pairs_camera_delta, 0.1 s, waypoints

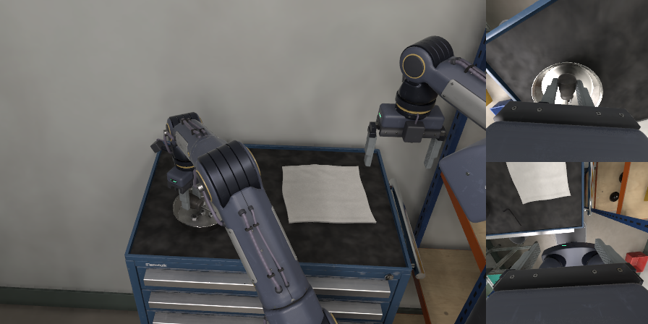R 315 -4 943, 0 77 63, 100 4 -4, 110. L -134 97 1203, 0 77 63, 53 -53 66, 35. Camera 891, 1 -77 -64

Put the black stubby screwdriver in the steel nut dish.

R: position x=+0 y=+0 z=+0 rotation rx=+0.1 ry=+0.0 rz=+0.0 | L: position x=+0 y=+4 z=+3 rotation rx=+0.2 ry=+0.2 rz=+0.1 grip=-15
